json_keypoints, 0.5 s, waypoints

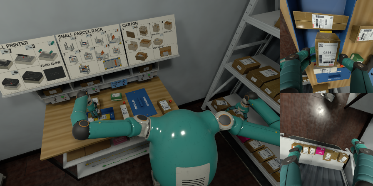R 199 -520 71, 0 0 -100, 87 50 0, 126, tips 0 -75 146, 12 74 147, -12 74 147. L 327 548 148, 13 -14 -98, 98 14 11, 43, tips 0 30 145, 12 -30 146, -12 -30 146. Base. Camera -365 265 1084, 67 -5 -74, -11 -99 -3
{"right": {"points": [198.8, -519.6, 190.9, 135.4, -556.1, 70.9, 261.9, -483.2, 70.8], "thumb": [0.0, -74.9, 145.6], "index": [11.5, 73.7, 146.7], "middle": [-11.5, 73.7, 146.7]}, "left": {"points": [311.7, 564.9, 265.3, 358.5, 552.4, 151.1, 296.4, 543.4, 144.1], "thumb": [0.0, 29.8, 144.9], "index": [11.5, -30.5, 146.5], "middle": [-11.5, -30.5, 146.5]}, "base": [0.0, 0.0, 0.000]}

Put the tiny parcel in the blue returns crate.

{"right": {"points": [198.9, -519.4, 190.9, 135.5, -556.1, 71.0, 262.1, -483.1, 70.8], "index": [11.5, 73.6, 146.8], "middle": [-11.5, 73.6, 146.8]}, "left": {"points": [274.3, 685.5, 259.9, 313.7, 672.4, 144.7, 266.1, 665.5, 139.4], "thumb": [0.0, 2.3, 135.1], "index": [11.5, -7.5, 139.5], "middle": [-11.5, -6.5, 139.5]}}
